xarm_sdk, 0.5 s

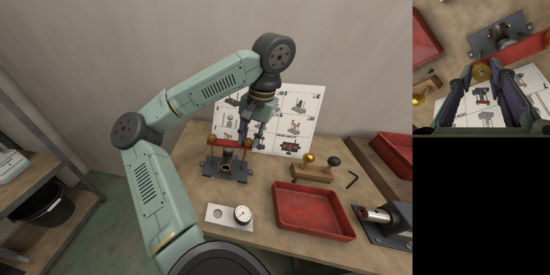R 605 -50 171, 0 0 -100, 44 90 0, 29. Base. Head 11 41. Camera 238 17 485, 74 15 -66, 20 -98 0
arm.set_servo_cartesian([604.9, -49.6, 171.1, 179.9, 0.1, 154.1])
arm.set_gripper_position(207)
base.move(0.0, 0.0, 0.0)
head.move(11.4, 41.3)

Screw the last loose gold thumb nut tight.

arm.set_servo_cartesian([605.1, -49.6, 170.3, 179.9, 0.1, 154.2])
arm.set_gripper_position(286)
